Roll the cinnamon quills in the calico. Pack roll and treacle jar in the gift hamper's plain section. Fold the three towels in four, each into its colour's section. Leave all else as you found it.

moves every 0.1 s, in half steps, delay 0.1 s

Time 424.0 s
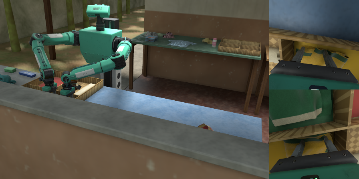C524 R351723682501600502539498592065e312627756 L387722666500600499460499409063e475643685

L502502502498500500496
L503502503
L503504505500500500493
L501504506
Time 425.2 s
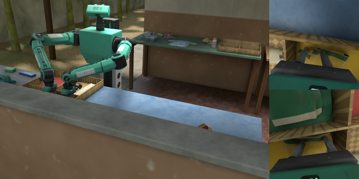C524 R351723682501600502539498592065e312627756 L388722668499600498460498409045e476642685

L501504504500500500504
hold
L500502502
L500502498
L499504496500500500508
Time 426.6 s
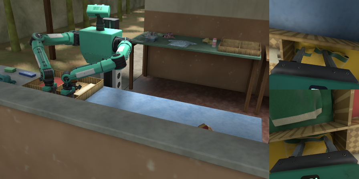C524 R351723682501600502539498592065e312627756 L387722667499600498459498409062e476643685

L498486500502498498500
L498484500502498500497
L497486495
L491490488500500500494
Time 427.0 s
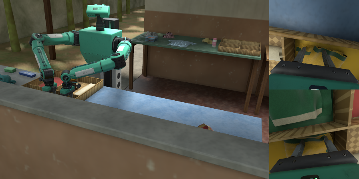C524 R351722682501600502539498592065e312627756 L387719666500600500460500408056e475642685

L488492482
L490492482500500500494
L492492481
L492492483
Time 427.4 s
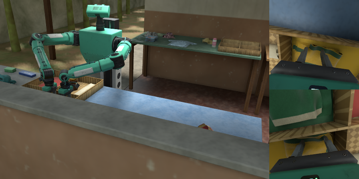C524 R351723682501600502539498592065e312627756 L384718662500600500460500408044e472642685

L494494489
hold
hold
hold
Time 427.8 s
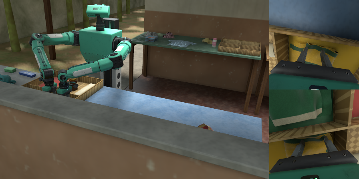C524 R351723682501600502539498592065e312627756 L383717660500600500460500408044e471642685

L504506501498500500504
L508510500
L510512498498500500500
L508510498496500501500
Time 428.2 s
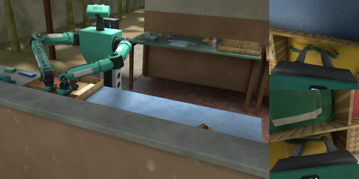C524 R351722682501600502539498592065e312627756 L385719660500600499460499408048e472643685

L504510501
L503508503
L500508502
L500508500500500500497
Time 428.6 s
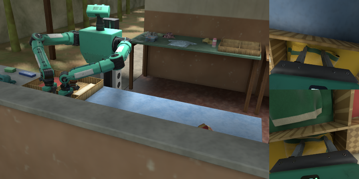C524 R351722682501600502539498592065e312627756 L385721660500600498460498408048e473644685

L500504500500500500508
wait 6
L500500502
hold
hold
L499500504500500502493
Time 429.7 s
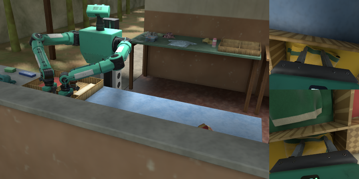C524 R351723682501600502539498592065e312627756 L385722660500600498460498408046e473644685

L498500509e496498501
L500500510500500500494
L502500510
L504500507498500500495
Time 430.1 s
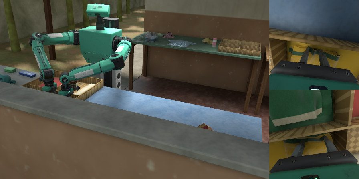C524 R351722682501600502539498592066e312626756 L385722661499600498460498408033e473644685

L503500505
L503500503
hold
hold
L501500506500502500493
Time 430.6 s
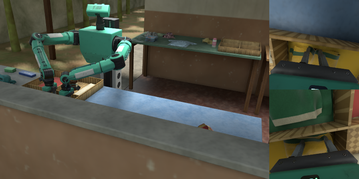C524 R351723682501600502539498592065e312626756 L385722662499600497460497408028e474643685

L504502509498502500500
L504502509498500500494
L504500507498500500500
hold
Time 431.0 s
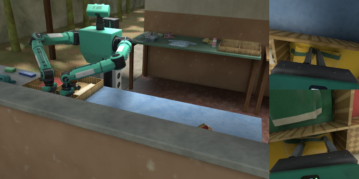C524 R351723682501600502539498592065e312627756 L386722663498600497460496409015e475643685

hold
hold
hold
L500502502504500499504
L500502502509498496500
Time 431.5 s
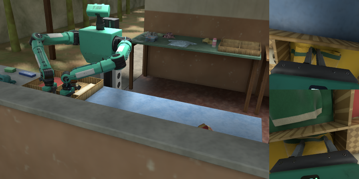C524 R351722682501600502539498592065e312626756 L386722663498600496459496409016e475643685

L500502502511498496497
L500502502511500496500
L500502502507500496500
L500502502503500497506
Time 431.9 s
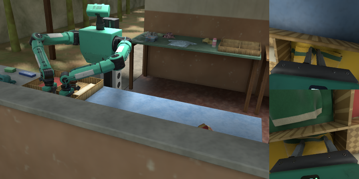C524 R351723682501600502539498592065e312627756 L386722663501600504460504408016e473645685

L501502506
L504502507500500500509
L504502509
L504502509498500500506
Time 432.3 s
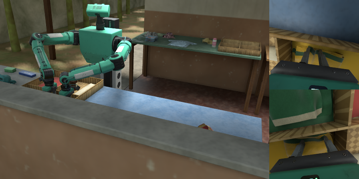C524 R351723682501600502539498592065e312627756 L387722664502600505460505408028e473645685

L504502509
L504502507
hold
hold
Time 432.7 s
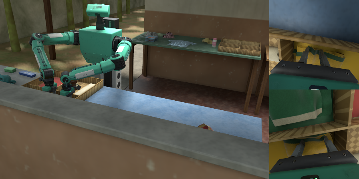C524 R351723682501600502539498592065e312627756 L387722666501600504460504408034e474644685

hold
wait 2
L503504503500500498506
L505506505498500498512
L505504505
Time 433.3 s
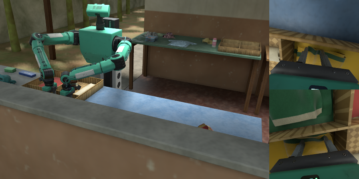C524 R351722682501600502539498592066e312627756 L387722666501600503460503408046e475644685

L506504507500500500505
L506504507
L506504507502500498497
hold
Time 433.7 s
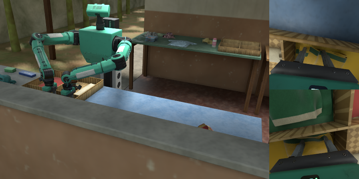C524 R351723682501600502539498592065e312627756 L388722667501600502460502408049e476644685

hold
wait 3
L501504504502500500505
R500500502 L501500504500500500500
R500490502 L502490502498500500497
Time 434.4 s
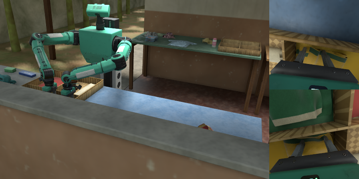C524 R351722682501600502539498592066e312626756 L388722667501600502460502408054e476644685

R500480502498502500500 L502482502
R500474502 L500476502498500500500
R503464503498502500494 L503466503e502480500
R503450505498502500495 L507450505500498500500e506470499
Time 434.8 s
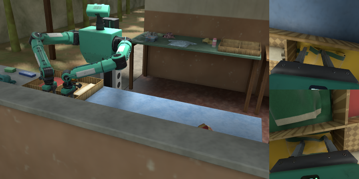C524 R351719682500600501540499592066e311623757 L388718667501600501460501408051e477641685

R501442506498502500494 L511440504500496500496
R497438507500502500500 L511438504
R497438507502502500494e500470510 L510438506500498500500
R499436506500504500494 L510438506500496500500
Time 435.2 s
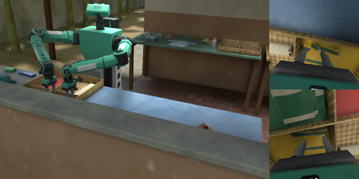C524 R351706683500600500542500591053e310615760 L390706668500600500462501408047e481634685

R497438513500510500495 L514440509500492500500e511468502
R488440521500522500500 L522440516500486500500
R483440526500530500500 L525442521500482500503
R482442529500532500500 L527444521500480500500
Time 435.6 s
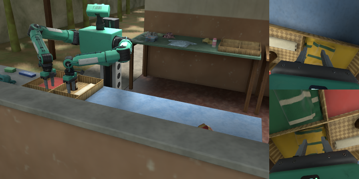C524 R349693686500600500552500585048e307607765 L394693670500600500470500405047e487627685

R481442527500532500500e489464527 L527442521502480500495
R481444525502532500500e493464526 L525442521502480500500
R481442525502530500497e493468526 L525442523500480498500
R484442528500530500507 L527440521500480500500
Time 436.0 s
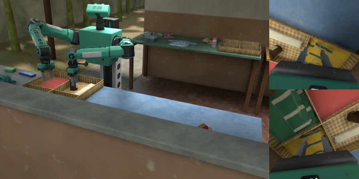C524 R345680691501600500571499570048e304599773 L400680674500600501484501401044e493621687

R489454523500524500500 L520452516500484500500
R497478513500512500500 L510478510
R498496502
hold
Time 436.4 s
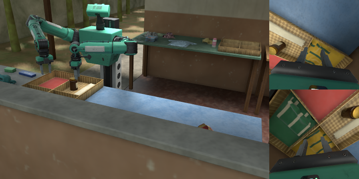C524 R343673695501600500581500559045e303595776 L403673677500600500494500400044e496618687

hold
hold
hold
hold
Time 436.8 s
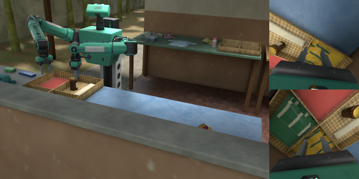C524 R343673695501600500581500559045e303595776 L403673677500600501493501400044e496618687

R500498502
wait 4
L500496502
hold
hold
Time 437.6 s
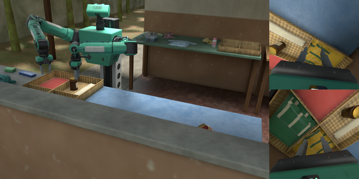C524 R343673695501600500580500559045e303595776 L403673677500600501493501400044e496618687

hold
Re505512497 L485528489500508500504
L470556476500516500508
R500498500 L465570471500520500500
L465566473498520500504
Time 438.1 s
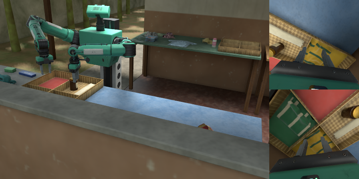C524 R343673694500600500580500559045e303596777 L399681673500600501486501401052e490625686

L466568475498520500500e456536493
L464566475498520500503e454534496
R501498504 L465566473498520500500e452538496
L468568474498520500500e454542498
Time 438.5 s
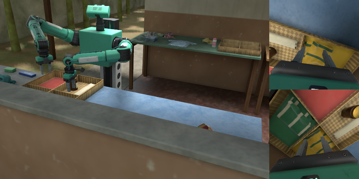C524 R343673694501600500580500559045e303596777 L391696667501600500470501404059e480632685

L480560482498514502500e471536500
L490552490498506502500
L497546495498502500500
L495548497498502500500
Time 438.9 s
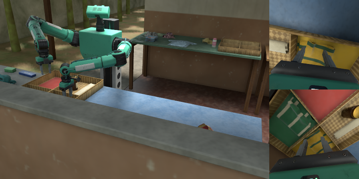C524 R343673694501600500580500559045e303597777 L387709663500600500462500407059e476639685

L493552497498504500500
L491548496
L496534499
L500516500
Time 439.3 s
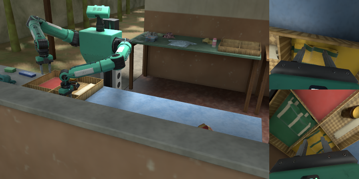C524 R343673695501600500580500559045e303597777 L385720662500600499460500408059e473645685

L502508502
L502508502e494502501
L502506502
hold
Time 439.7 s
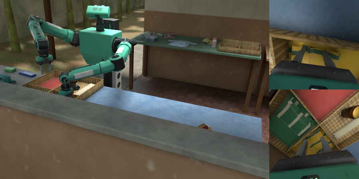C524 R343672695501600500580500559045e303596777 L385722662500600499460499408059e473645685

hold
hold
L502502502498502500493
hold
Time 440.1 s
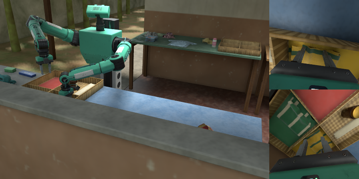C524 R343673695501600500580500559045e303596777 L385722662500600499460499408056e473645685

L503502505498500500493
L504502507
hold
hold
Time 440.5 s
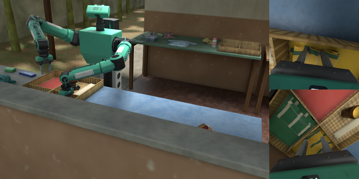C524 R343673695501600500580500559045e303596777 L385722663500600498460498408046e474645685

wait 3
L503504503502500500500
hold
L503504503502500500500
L503504503504500499500
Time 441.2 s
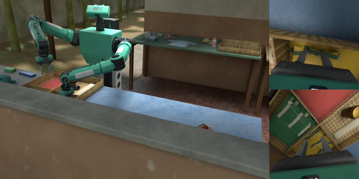C524 R343673695501600500580500559045e303596777 L385722663500600499460499408046e474645685

hold
L503504503502500498505
L503504505
L504504507500500500504
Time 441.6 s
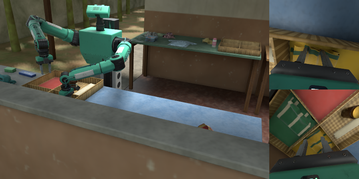C524 R343673695501600500580500559045e303596777 L385722663500600501460501408051e473646685

L504504507
L504504507502500498505
L506504507502500498500
L506504507500500500504
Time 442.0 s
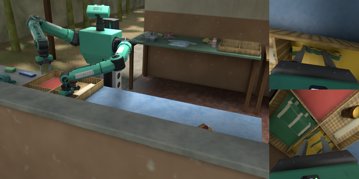C524 R343673695501600500580500559045e303596777 L386722664500600501460501408059e474645685

L506504509
L506504509502500500505
hold
L504506507
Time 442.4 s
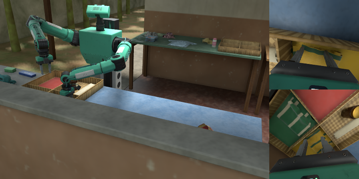C524 R343673695501600500580500559045e303596777 L386722665500600501460500408068e475646685

L503504505500500498500
hold
hold
hold
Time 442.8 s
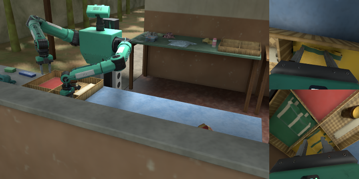C524 R343673695501600500580500559045e303596777 L386722665500600500460500408068e475645685

L503490503
L503482503
L501478504
L500474502500500500494
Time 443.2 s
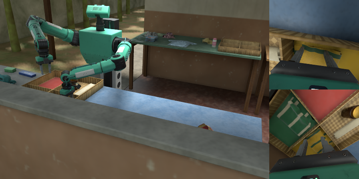C524 R343673694501600500580500559045e303596777 L387719665501600501460501408068e475644685

L504458501500498500500
L506444501500494500494
L506438501500492500500
L506438501502492500494e504468501
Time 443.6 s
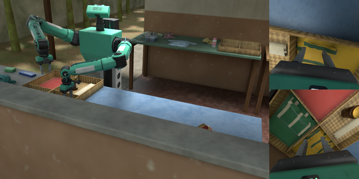C524 R343673695501600500580500559045e303596777 L388709665501600501463501407056e477639685

L506438501500492500500
L507442503500490500500
L509454504500480500500
L511468506500468500500
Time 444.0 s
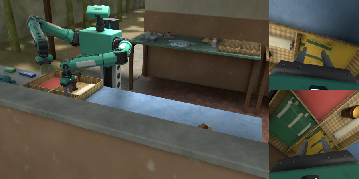C524 R343673695501600500580500559045e303596777 L389697665500600501473501404050e480633685

L512476508500464500500
L512476508500464500503e506484501
L512474510500464500500
L512474510500462500494
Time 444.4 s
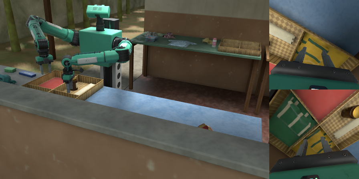C524 R343673694501600500580500559045e303596777 L391692667500600501500501400053e483629685

L514478509502462500500
L514476509502464500500
L512474508500464500500
L510474508500464500500e507482503
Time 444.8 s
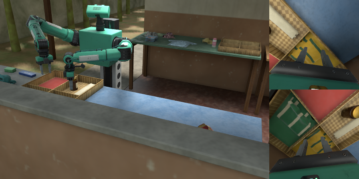C524 R343673694501600500580500559045e303596777 L394687668500600501529501404047e486627686

L510476510500464500500
L513476512500462500503
L512476510500462500500
L512476510500464500495
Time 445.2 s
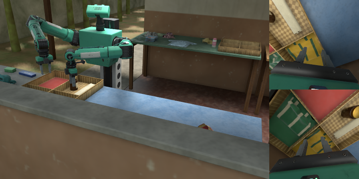C524 R343673695501600500580500559045e303596777 L397682670499600501555501416050e489623686

L512474510500464500500
L512474508500464500500
L510482508500464500500e503486503
L506492511500464500500e501488504
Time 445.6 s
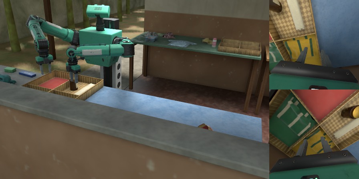C524 R343673695501600500580500559045e303596777 L399677672499600501575501434045e491620687

L504494511500462500500
L503494512500462500500
L503494512500464500500
L503494512500464500500
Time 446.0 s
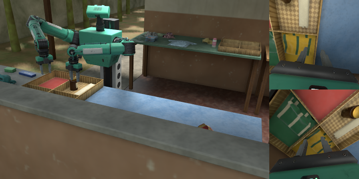C524 R343673695501600500580500559045e303596777 L399676674499600500591501459045e492618688

L503494512500464500500
L503494514500464500500e498490500
L503494514500464500500e498488502
L503494514500462500500
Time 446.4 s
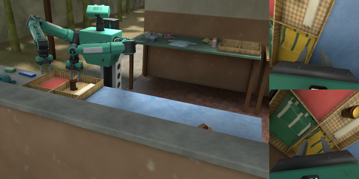C524 R343673694501600500580500559045e303596777 L400675676499600500599501485045e493616688

L503496512500462500500
L503492512500464500500
L503492514500464500500
L503494514500464500500
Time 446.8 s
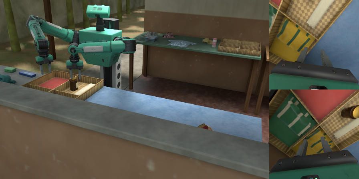C524 R343673694501600500580500559045e303596777 L400674678499600500599501514045e493615689

L503494512500464500500e498490502
L503494512500462500500e498488502
L503494514500462500500e498490502
L503494514500464500500
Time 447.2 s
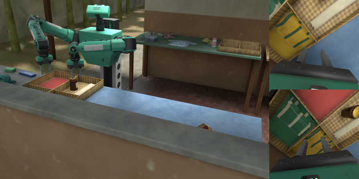C524 R343673695501600500580500559045e303596777 L401674681499600500591501541045e494612689

L503494512500464500500
L502494510500466500500
L502496508500478500500
hold
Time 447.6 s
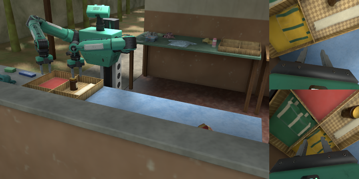C524 R343673695501600500580500559045e303596777 L401673683499600500579501561045e494611690

hold
hold
B500501500
B500504500
B499509500
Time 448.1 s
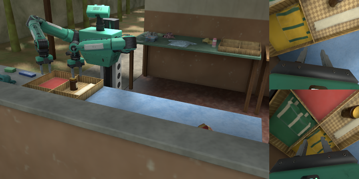C524 R343673694501600500580500559045e304596776 L401673682500600499579501561045e495611689

B498515500
B498520500
B498525500
B497529500
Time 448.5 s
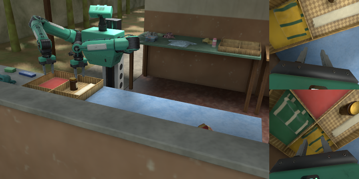C524 R351673692501600500580500559045e312596774 L409673680500600499579501561045e503611687

B497533500
B497538500
B496543500
B495547500
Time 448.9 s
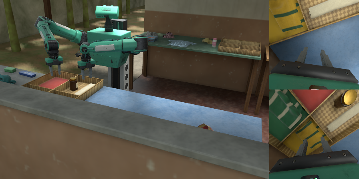C524 R367673686501600500580499559045e327596768 L425673674500600499579501561045e518611681

B495550500
B495553500
B495557500
B495560500
